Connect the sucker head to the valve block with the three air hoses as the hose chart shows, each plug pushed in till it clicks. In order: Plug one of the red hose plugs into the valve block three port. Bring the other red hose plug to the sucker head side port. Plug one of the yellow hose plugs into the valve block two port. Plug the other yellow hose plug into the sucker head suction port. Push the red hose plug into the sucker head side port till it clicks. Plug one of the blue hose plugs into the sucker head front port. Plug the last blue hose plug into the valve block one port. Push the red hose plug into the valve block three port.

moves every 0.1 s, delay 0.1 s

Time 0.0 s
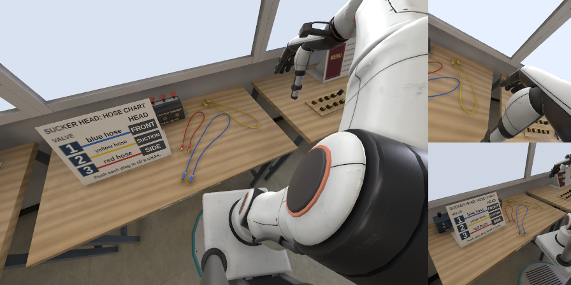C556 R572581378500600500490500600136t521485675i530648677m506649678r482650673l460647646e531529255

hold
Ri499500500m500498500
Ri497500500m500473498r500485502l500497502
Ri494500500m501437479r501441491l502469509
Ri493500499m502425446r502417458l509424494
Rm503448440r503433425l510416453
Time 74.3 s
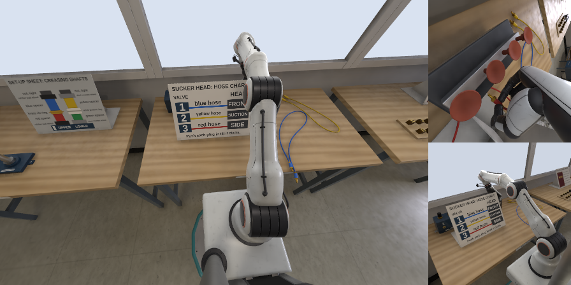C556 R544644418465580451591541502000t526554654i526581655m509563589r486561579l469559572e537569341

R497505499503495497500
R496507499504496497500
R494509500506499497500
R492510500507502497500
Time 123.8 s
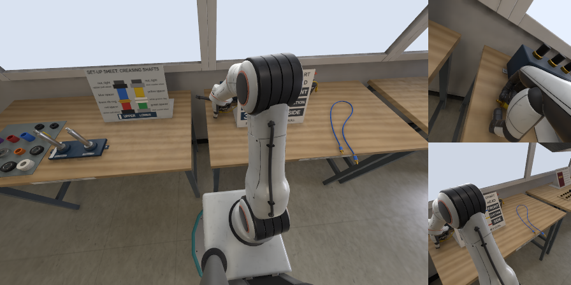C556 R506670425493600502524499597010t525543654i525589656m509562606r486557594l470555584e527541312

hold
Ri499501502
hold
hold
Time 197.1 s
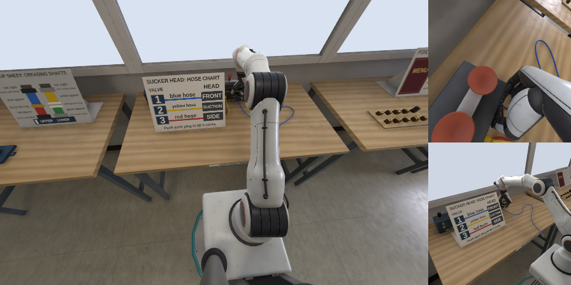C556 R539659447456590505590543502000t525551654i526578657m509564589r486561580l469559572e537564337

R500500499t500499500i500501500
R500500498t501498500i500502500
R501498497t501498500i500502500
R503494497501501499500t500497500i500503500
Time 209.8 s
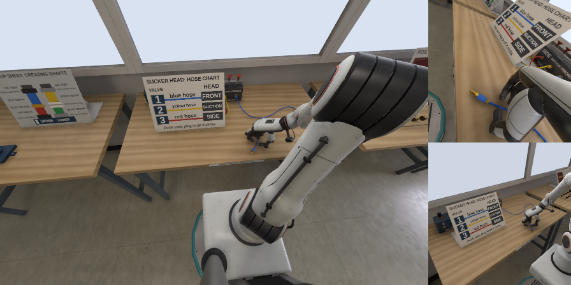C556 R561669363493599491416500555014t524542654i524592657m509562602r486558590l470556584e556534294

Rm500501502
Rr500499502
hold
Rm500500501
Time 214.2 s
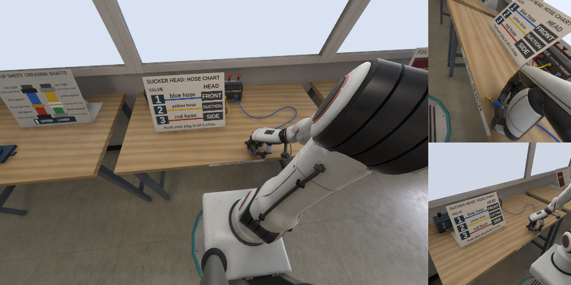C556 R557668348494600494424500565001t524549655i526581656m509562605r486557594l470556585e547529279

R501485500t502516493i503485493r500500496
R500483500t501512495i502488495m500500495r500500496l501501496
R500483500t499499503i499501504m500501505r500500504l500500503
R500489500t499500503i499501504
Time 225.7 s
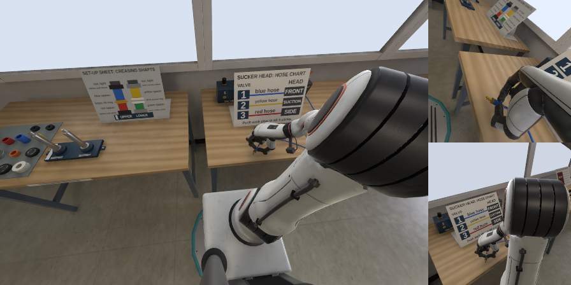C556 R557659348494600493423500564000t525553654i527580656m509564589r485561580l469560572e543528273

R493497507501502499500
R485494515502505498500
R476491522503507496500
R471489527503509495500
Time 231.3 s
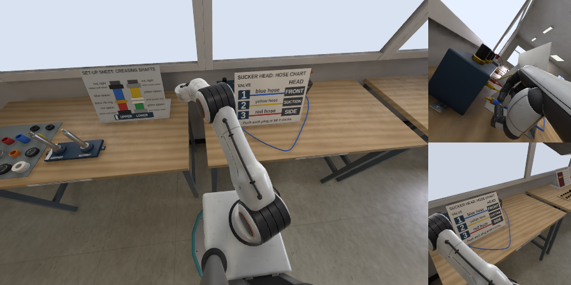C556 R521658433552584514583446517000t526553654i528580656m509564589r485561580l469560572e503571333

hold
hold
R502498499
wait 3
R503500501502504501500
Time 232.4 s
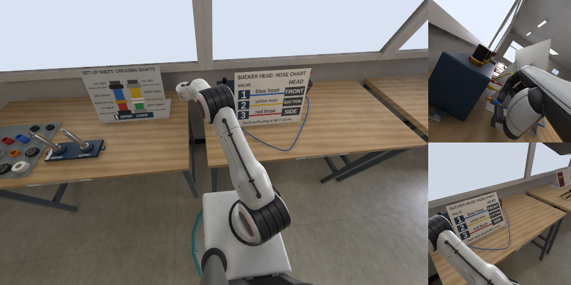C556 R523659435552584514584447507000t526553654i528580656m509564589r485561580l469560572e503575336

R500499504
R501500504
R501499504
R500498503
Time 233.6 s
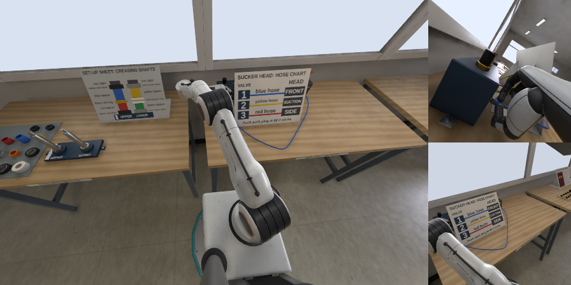C556 R522659440552584515585447506000t526553654i528580656m509564589r485561580l469560572e502579338

hold
R501499502501501500500
R500499505502501500500
R499499507503501501500
R499499507504501501500
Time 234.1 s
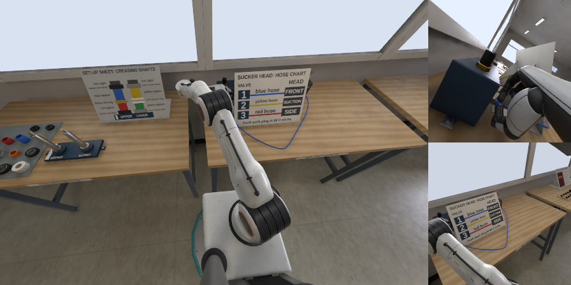C556 R522659440552584516585447504000t525553654i528580656m509564589r485561580l469560572e502580339

R500499508504502501500
R499499509503502501500
R500499511
R500499511t504514493i501485492
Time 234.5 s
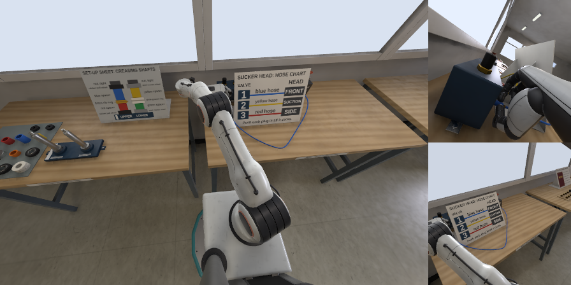C556 R521659443551584518586448499000t522554653i527581656m509564589r485561580l469560572e501583340

R500499509
hold
hold
hold
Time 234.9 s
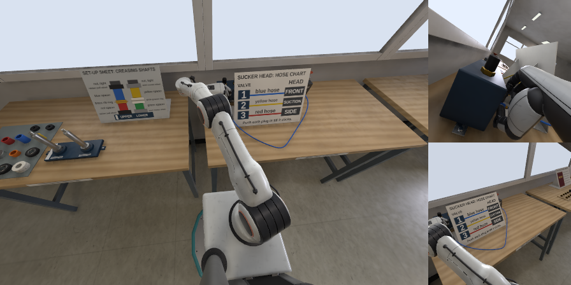C556 R521659445551584519586448499000t521554653i526581656m509564589r485561580l469560572e501586341

R501499500499498499500
R501499496498497499500
R502499494498497499500
R503500493498498499500
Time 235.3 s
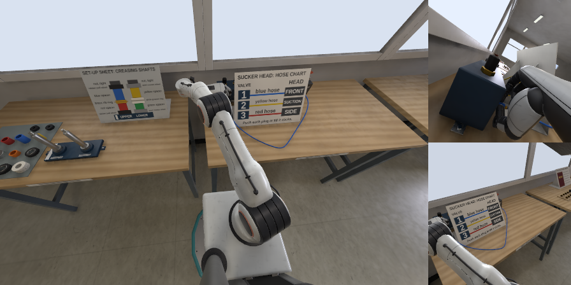C556 R521659444551584519585447502000t523554653i526581656m509564589r485561580l469560572e502584340

R503500493498499500500
hold
hold
hold
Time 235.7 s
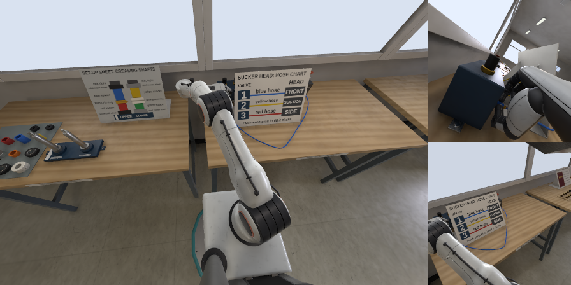C556 R521659443551584519585447505000t525553654i526580656m509564589r485561580l469560572e502581338

R502500498t500511495i502489494
R501500499t500504498i501496498
Rt500499500i500501500
R501499498501499500500i500501500
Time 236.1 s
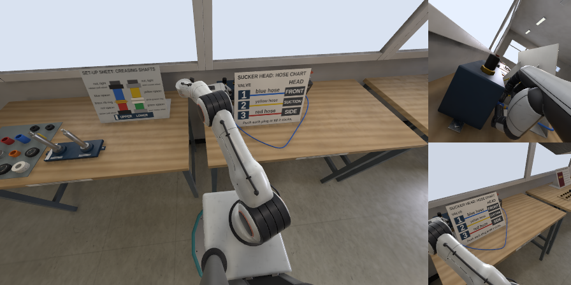C556 R521659444551584518585447505000t525553654i526581656m509564589r485561580l469560572e502582339

R501497493501496499500t500498500i499502500
R500494487500493499500t500497500i500502500
R500490485499493503500t500495501i499505500m500499502r500499502l500499502
R500488486498495506500m500499508r500500505l500500504
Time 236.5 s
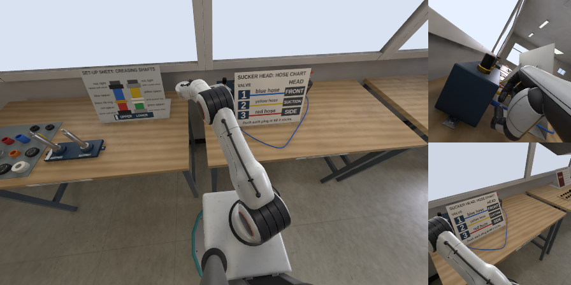C556 R521657440550583522584447511002t525550654i526583656m509564589r485561580l469560572e502576336

R500490489497497506500m500499508r500498505l501499505
R500493491497498505500i500501500m500500509r501496506l502497508
R500496495m499500507r501497506
Rm500499505r500498505l500499503
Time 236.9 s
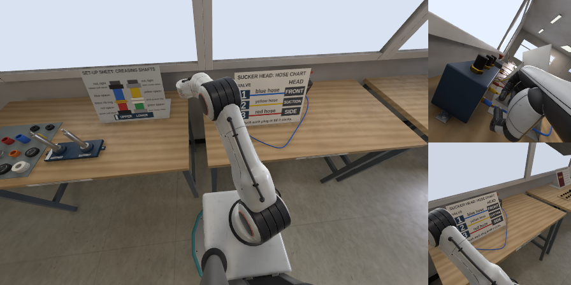C556 R520654437543588522587454516007t525546655i525587657m509562600r486557587l470557580e505565330

Rm500500503r500500503l500500502
R501499499500500500500m500500503r500500503l500500502
hold
R502498500497500500500r500501502l501499501
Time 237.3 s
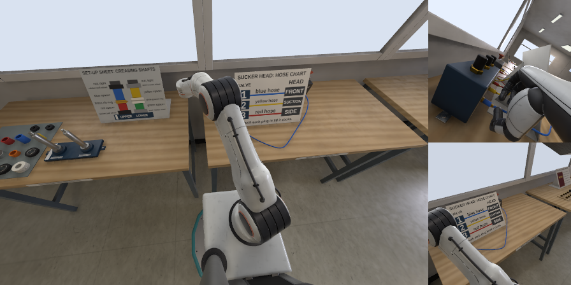C556 R520654436542588522587454517007t525546655i525588657m509562605r486556592l469556584e505564330

R503497501494501500500
R505497502492503500500
R505496503490503499500
R506495504488503499500
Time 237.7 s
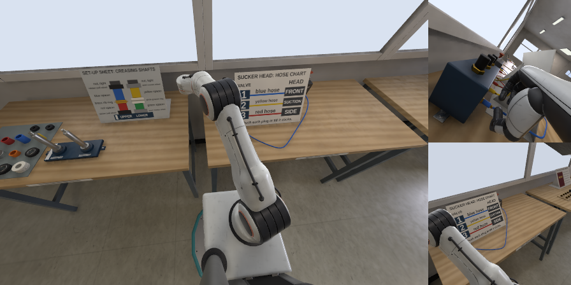C556 R521653437543589512587455519007t525546655i525588657m509561605r486557594l470555584e506567332

R507494504487503499500
R509494504487503499500
R511494504487503499500
R515492505487502500500
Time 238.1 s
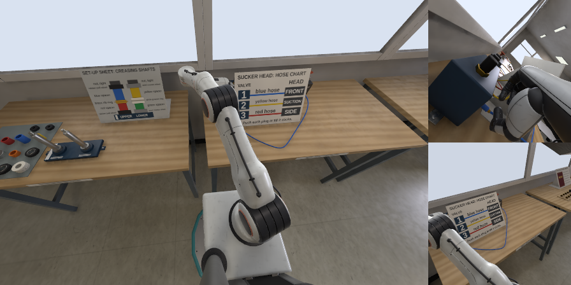C556 R524651438545589492588458523007t525546655i525588657m509561605r486557594l470555584e506575338

R518491506487501500500
R523490506489501500500
R526491505492500500500
R528491505494499500500
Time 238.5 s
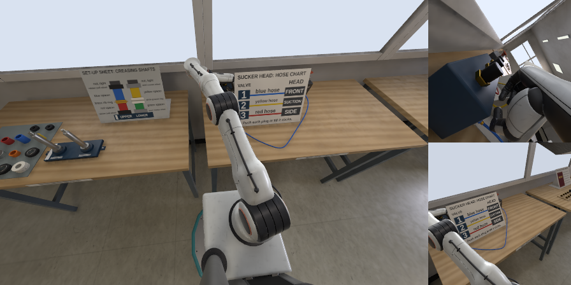C556 R532647439544586475588463528007t525546655i525588657m509561605r486557594l470555584e509586344

R528493504496499501500
R529497503498499502500
R529499502500500504500
R528502501501501508500
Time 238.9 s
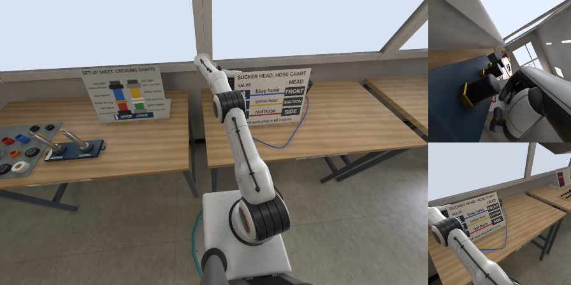C556 R544645441543586470589467532007t525546655i525588657m509561605r486557594l470555584e514586345

R526504500502503511500
R522506499502504512500
R517506499502504513500
R513506499502504513500
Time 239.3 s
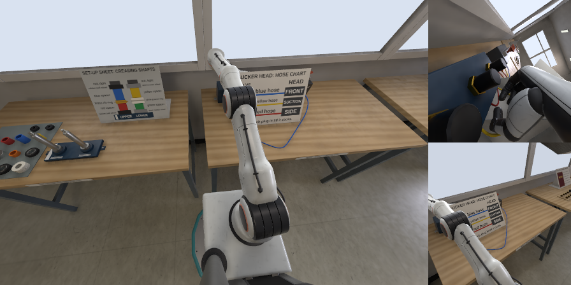C556 R554648441527591470594481527007t525546655i525588657m509561605r486557594l470555584e522581345

R511505499501504513500
R509506499500504513500
R508507499500504513500
R507506499501504512500
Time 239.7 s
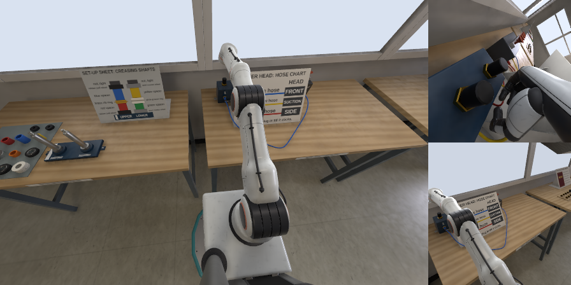C556 R557652441507595469598500521007t525546655i525588657m509561605r486557594l470555584e529580346

R505504500501503510500
R503503500500502508500
R502503500500502506500
hold
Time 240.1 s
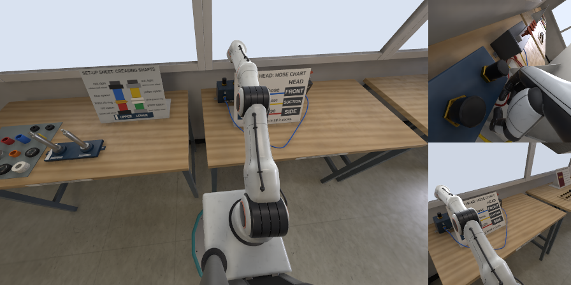C556 R558654441492595469598513516007t525546655i525588657m509561605r486557594l470555584e534581347

hold
hold
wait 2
R499500498
hold
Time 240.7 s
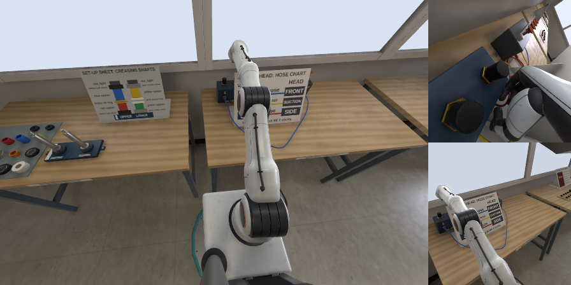C556 R558654442491595469598515516007t525546655i525588657m509561605r486557594l470555584e535582347

hold
hold
R501502498501501502500
R501505498503502504500r499500500
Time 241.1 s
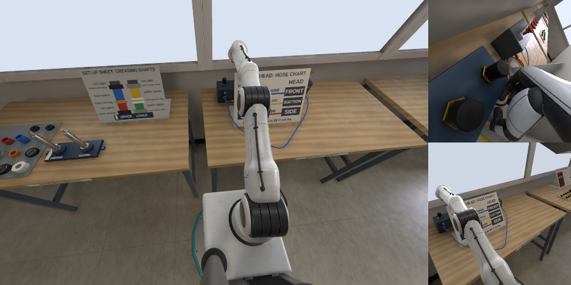C556 R558654441491595470598515516007t525546655i525588657m509561605r486557594l470555584e535581347

R502506499505502506500
R501505500505502506500
R501505501505503505500
R500504501505503504500
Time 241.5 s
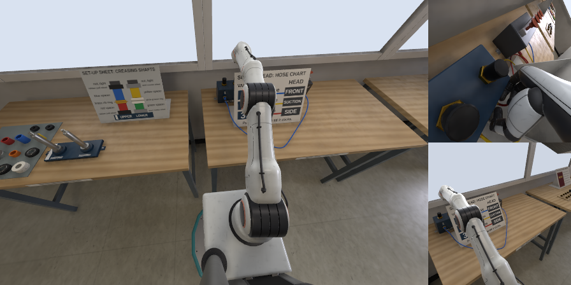C556 R557657442483595475597521514007t525546655i525588657m509561605r485557594l470555584e537577345

R500502500
R501500500502501501500
hold
R501500499501500500500
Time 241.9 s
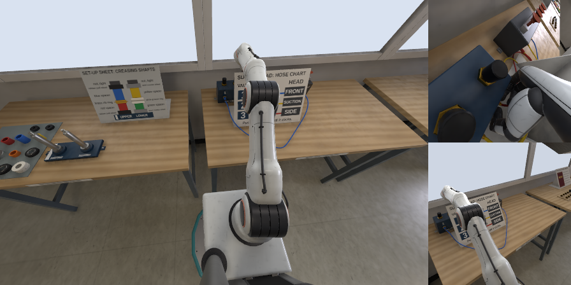C556 R557659442478595479596524512007t525546655i525588657m509561605r485557594l470555584e538574344

hold
hold
R500499499t499503500i500497500
Rt499505500i500495500
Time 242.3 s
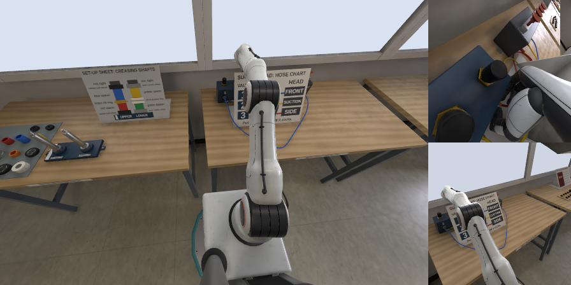C556 R557659443478596480596524512007t525546655i525588657m509561605r485557594l470555584e538574343

hold
Rt500503500i501495500
Rt501503500i501495500
Rt500503500i500499500
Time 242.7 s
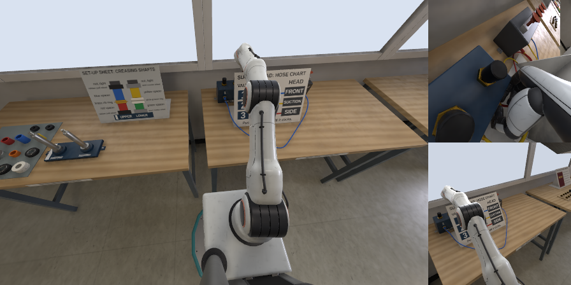C556 R557659443478596480596524512000t524551655i526582657m509561605r485557594l470555584e538574343

Rt500499499i500498499
Rt501506497i501492496m500500498r500500498l500501498
Rt502512494i503486493m500499495r500500496l501500496
Rt502516492i503483491r500500496l501501496
Rt502516492i503484491m500500495r500500496l501501496
R499498502m500500495r500501496l501501496
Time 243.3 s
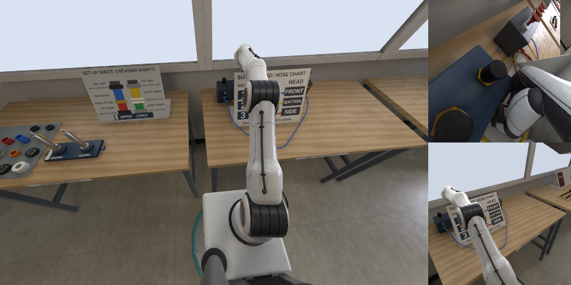C556 R557659442478596480596524512000t524554654i526579656m509561601r486557590l470556581e538574343

R498498505500501500500m500500496r500501496
R497498507501501500500i503484491m500500496r500501496l500501497
R497498509502501499500m500500496r500501496l500501497
R497498510502501499500m500500496r500501496l500501497
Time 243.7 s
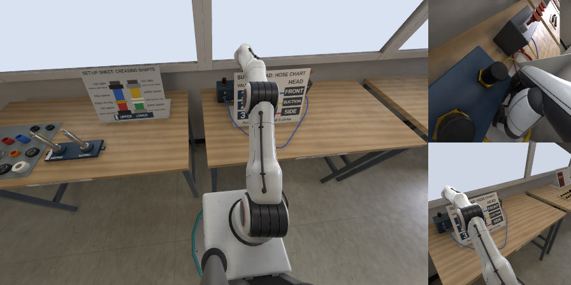C556 R557659444478596481596525511000t522555653i526579656m509561596r486558585l470557577e538576345

R497498511t505515492i504483490m500501496r500501497l500501497
R497498510500500500500
Rm500502498r500502498l500501499
hold
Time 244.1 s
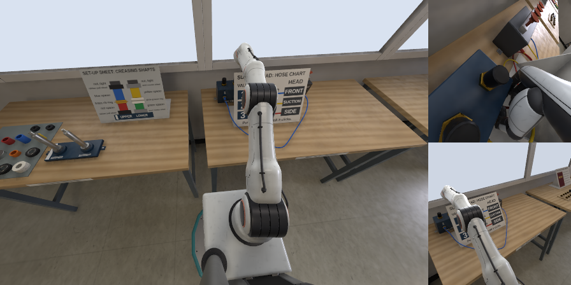C556 R557659446478596483597524509000t517554654i526580657m509562590r486559581l469559573e538578346

hold
R498498501499497500500
R499498497499496500500
R500499495498497500500
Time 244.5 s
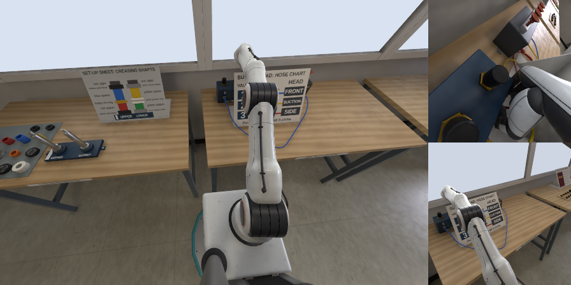C556 R557659445478596482596524510000t518554654i526579657m509563589r486560580l469559572e538577345

R500499494498498500500
R499499494
hold
R499499498
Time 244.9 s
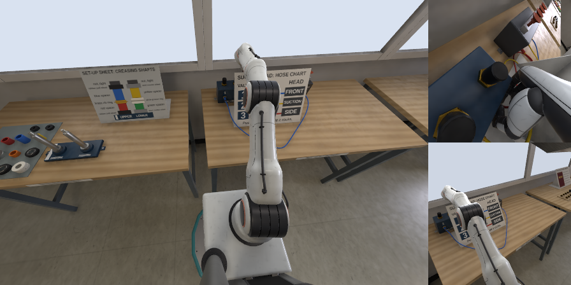C556 R557659443478595480596525512000t523554654i526578656m509563589r486560580l469559572e538574344

hold
Rt502515493i503485492m500501500r499501499
Rt502510495i502490495m500500503r499500502l501499502
Rt501499499i500501499m500499506r500495505l501497505
Rt500492502i499509501m500496511r501495509l501498507
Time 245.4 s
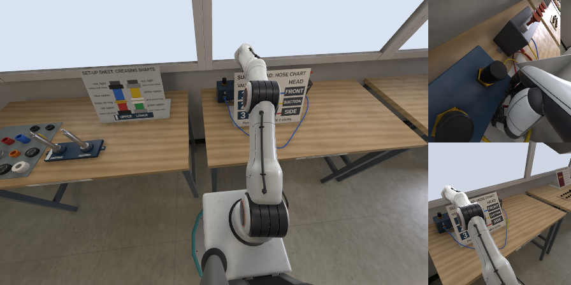C556 R557659443478595480596525512000t524555654i526578656m509564590r486561580l469559573e538574344

Rt500491502i499510501m499499512r500498511l500498505
Rt500491501i499509501r500502508
Rt500497500i499502500m500500503r500502507l500500502
Rm500500502l501500502
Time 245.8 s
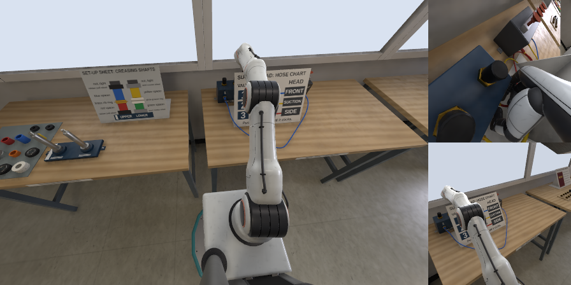C556 R557659443478595480596525512008t524546655i525588657m509561604r486557593l469556580e538574344

Rt500501500l501500502
Ri500499500m500501501r500500499l500500503
Rr500499498l500500502
Rl501500502
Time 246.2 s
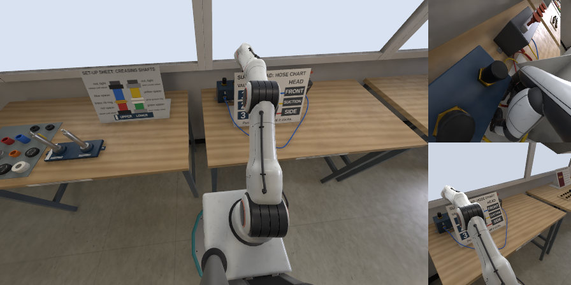C556 R557659443478595480596525512008t524545655i525588657m509561605r486558596l469556583e538574344

Rl501499502
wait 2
R500497498499499499500
R500494497498498497500
R499492497496498496500
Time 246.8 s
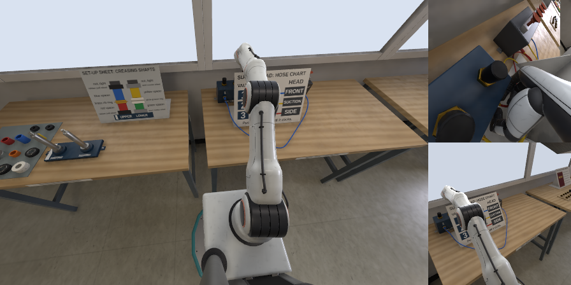C556 R557659442479595479596524512008t524545655i525588657m509562605r486557595l470555585e538575344

R498490497494497494500
R498488497494496491500
R497488497496496489500
R496489497498496488500l500500499
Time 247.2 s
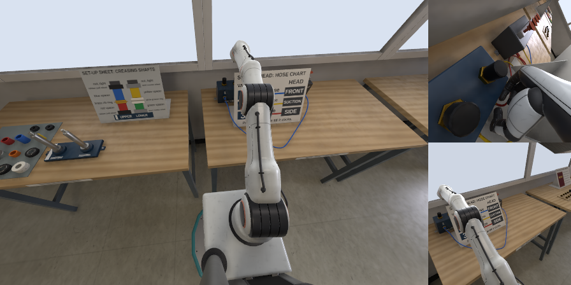C556 R558655441489595472598516515008t524545655i525588657m509562605r486557595l470555585e535579346

R494491498500495486500
R492491498500495486500
R491491499500496486500
R490491500500496486500
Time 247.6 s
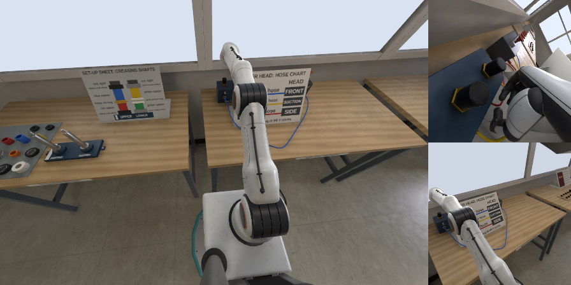C556 R556651441509595471598497522008t524545655i525588657m509562605r486557594l470555585e529577345

R488492499499496486500
R484492499498495487500
R480493499498496487500
R476494498499497488500
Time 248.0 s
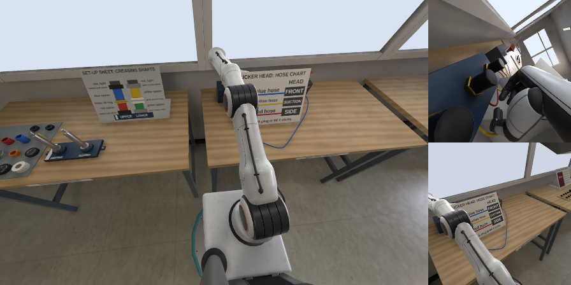C556 R552647441530591471593478528008t524545655i525588657m509562605r486557594l470555585e522579344

R472495497499498491500
R471496496500499494500
R471500495502500497500
R471501495503501499500
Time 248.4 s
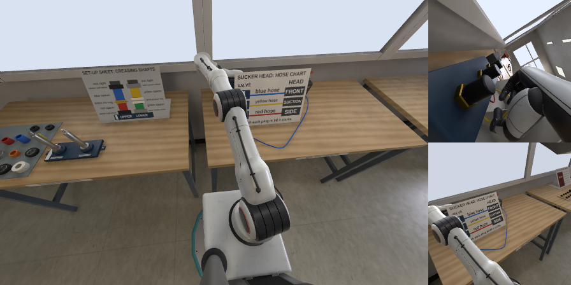C556 R541644441543586473588465531008t524545655i525588657m509562605r486557594l470555585e514584344

R472501495504501500500
R472501493506500502500
R472501491507500503500
R474499489508501504500
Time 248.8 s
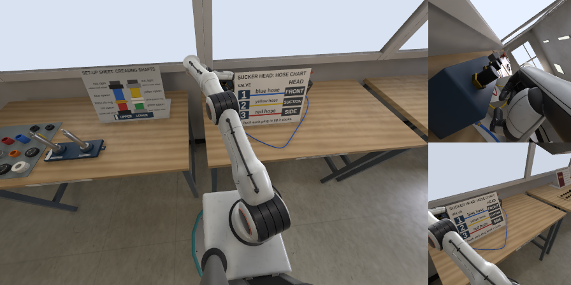C556 R528645439544587479588463528008t524545655i525588657m509562605r486557594l470555585e508584342

R475499487508501505500
R479497486508501506500
R483498487506501506500
R488498490505501505500
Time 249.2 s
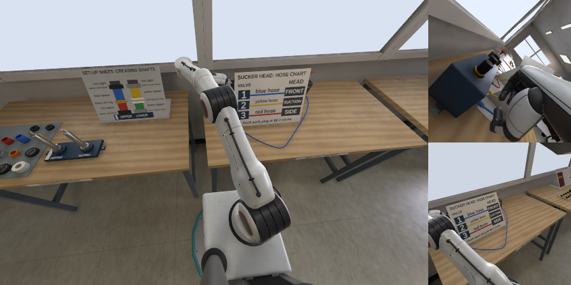C556 R517645435538592489591465523008t524545655i525588657m509562605r486557594l470555585e505574337

R491498492504501503500
R495498494
R499499498500500501500
hold
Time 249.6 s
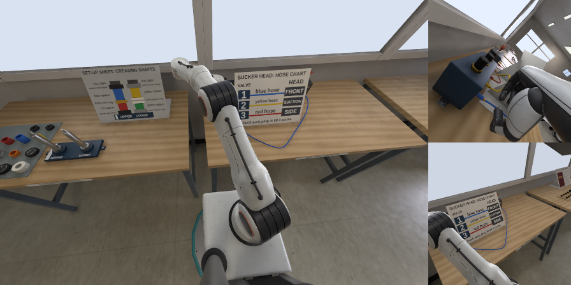C556 R512645432534594495593468520008t524545655i525588657m509562605r486557594l470555585e504569333

R502499499
R501498498t500497500i500503500
R496495497501500501500t500491500i499508500
R491492494502501503500t499488502i498511500
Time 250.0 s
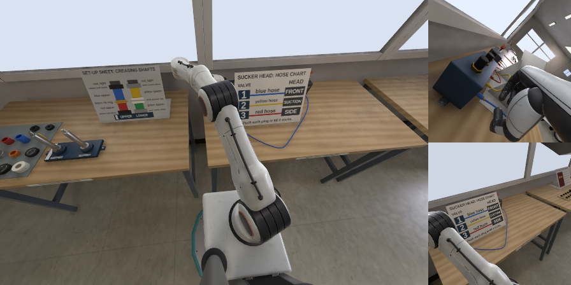C556 R512645432533594494593469520009t524545655i525589657m509562605r486557594l470555585e505569333

R486488490503501504500t499491501i499508500
R483485487504501505500t500496500
R482481484505502507500t500499498
R484478482505502508500t500500499
